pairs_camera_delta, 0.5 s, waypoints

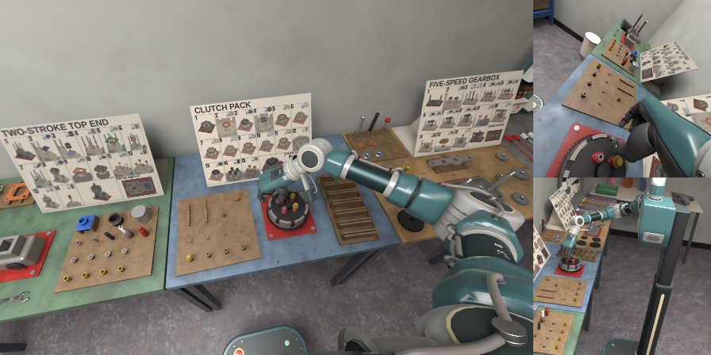R 15 71 699, 1 59 81, -100 -1 2, 13, tips 15 27 124, 15 67 125, 7 43 74, -10 40 65, -21 40 59. Base. Head -11 53. Camera 1527, 0 -60 -80

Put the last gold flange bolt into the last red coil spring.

position x=-160 y=+85 z=-39 rotation rx=-0.4 ry=-4.7 rz=-6.1 thumb thumb_x=+0 thumb_y=+0 thumb_z=+0 index index_x=+0 index_y=+0 index_z=+0 middle middle_x=+0 middle_y=+0 middle_z=+0 ring ring_x=+0 ring_y=+0 ring_z=+1 little little_x=+0 little_y=-1 little_z=+1 | base forward=+0 left=+0 turn_left=+0.0
